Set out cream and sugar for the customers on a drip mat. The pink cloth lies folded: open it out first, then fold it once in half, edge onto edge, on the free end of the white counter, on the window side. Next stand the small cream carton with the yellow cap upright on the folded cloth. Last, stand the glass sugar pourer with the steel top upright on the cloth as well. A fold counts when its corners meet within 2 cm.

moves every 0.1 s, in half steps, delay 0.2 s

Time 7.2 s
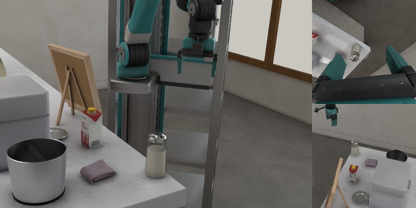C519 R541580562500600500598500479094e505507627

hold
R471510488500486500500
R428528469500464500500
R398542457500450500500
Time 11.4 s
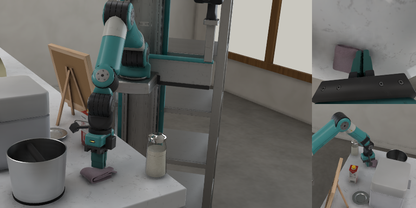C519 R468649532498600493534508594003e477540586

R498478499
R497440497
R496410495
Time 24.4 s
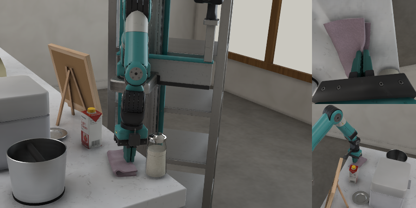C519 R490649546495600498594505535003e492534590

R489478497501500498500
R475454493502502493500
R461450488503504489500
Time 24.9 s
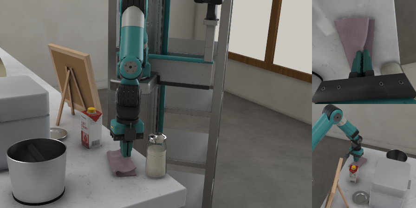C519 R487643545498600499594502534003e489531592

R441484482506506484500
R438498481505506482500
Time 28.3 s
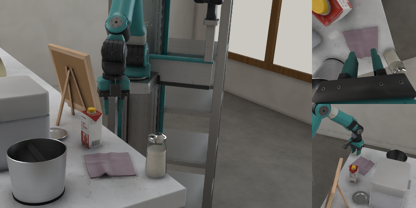C519 R476613556499600500597501525033e483511614

hold
R519534486501502502500
R537568470499502504500
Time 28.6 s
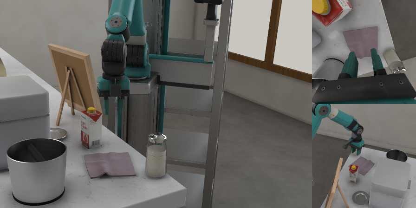C519 R476613556500600500597501525033e483511614

R548584463498502507500
R544578466496502507500
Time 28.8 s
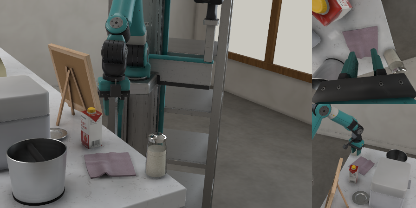C519 R477615555499600500597501524033e483513612

R546580466498502507500
R541578469498502507500
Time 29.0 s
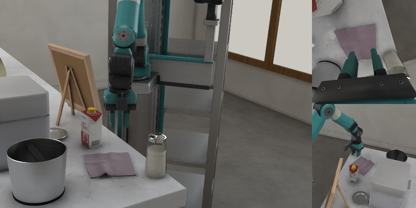C519 R482624551497600499597503524033e486518605

R529582477
R515582487499500502500
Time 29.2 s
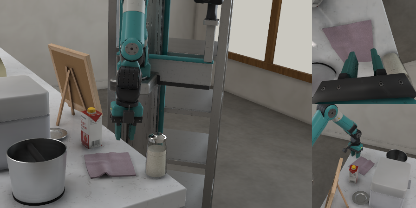C519 R487633547494600499597506523033e490524598

R505564496
R502538499498500501491
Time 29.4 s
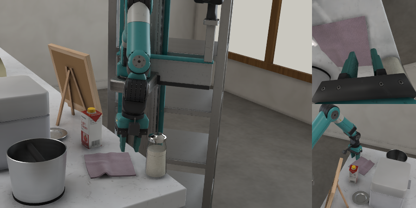C519 R491642545492600498597508522033e493530593

R498516499
R495504497500500500492
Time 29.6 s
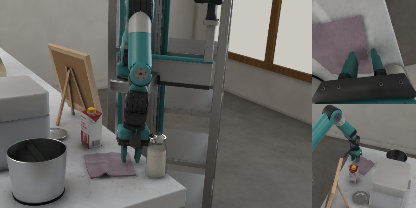C519 R492650544491600498597509522033e494536589

R491504498
R491504498500500500491
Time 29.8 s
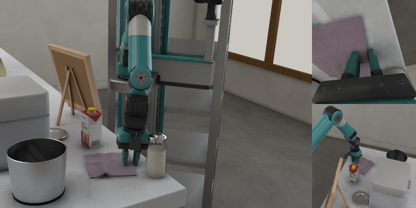C519 R491651544491600498597509522024e494537588

R492502500
R490504501500500500495
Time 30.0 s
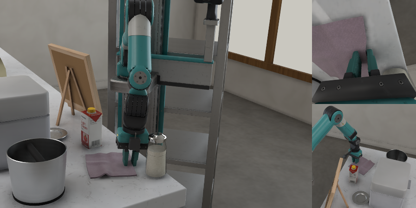C519 R491651544491600498597509522017e493537588

R489504499
R489508499
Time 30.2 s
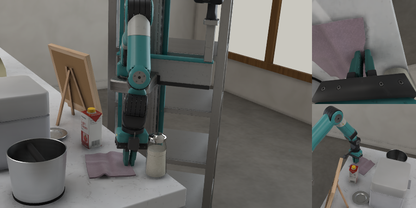C519 R490651543491600498597509522009e493537588

hold
hold
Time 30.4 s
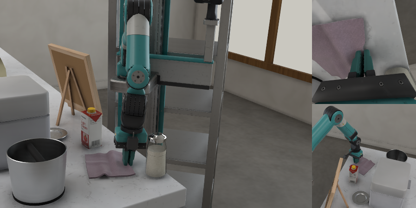C519 R489651543491600497597509522006e492537588

hold
R489484499503500497500
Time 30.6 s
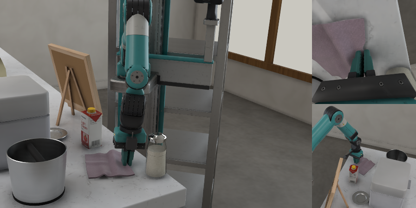C519 R489651543491600497597509522006e492537588

R479462498502500493500
R469454494503498489500
R464458492504498486500
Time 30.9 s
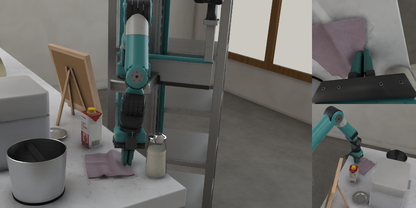C519 R488650543492600498597508522003e491536589

R455468490506498484500
R451476489505498482500
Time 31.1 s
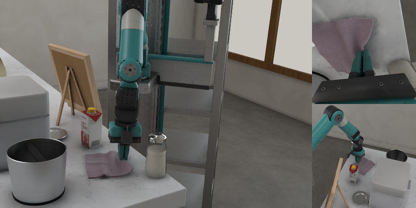C519 R485645543496600499597504523003e488533591

R449488490505498480500
R449500490505498480500
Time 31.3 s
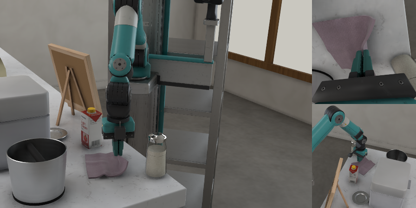C519 R480641541502600501597498524003e483532592

R449514490505498482500
R455526490505496482500
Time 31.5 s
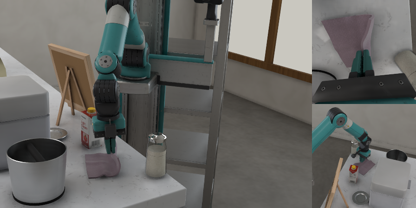C519 R475640540509600502597491524003e477533592

R466538491502498487500
R473544493502500491506
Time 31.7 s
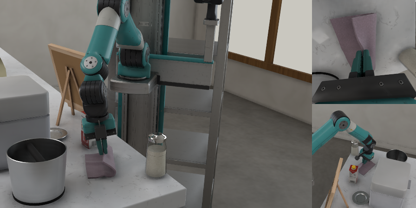C519 R469641539516599504595484525003e471536590

R482530495499500502500
R482512497496500514509
